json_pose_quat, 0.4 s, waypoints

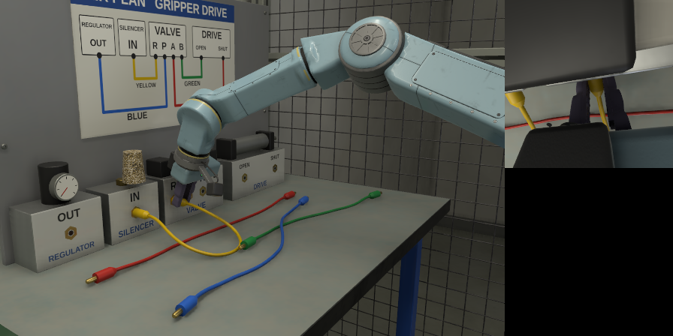R 803 28 56, 38 0 -92, 1 -100 0, 15. Base. Camera 140 681 324, 58 -79 -21, -81 -59 0
{"arm": {"position": [0.803, 0.028, 0.056], "rotation": [0.002, -0.981, -0.004, -0.195], "gripper": 0.015}, "base": [0.000, 0.000, 0.000]}

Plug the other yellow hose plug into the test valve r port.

{"arm": {"position": [0.801, 0.028, 0.057], "rotation": [0.001, -0.981, -0.004, -0.196], "gripper": 0.028}}
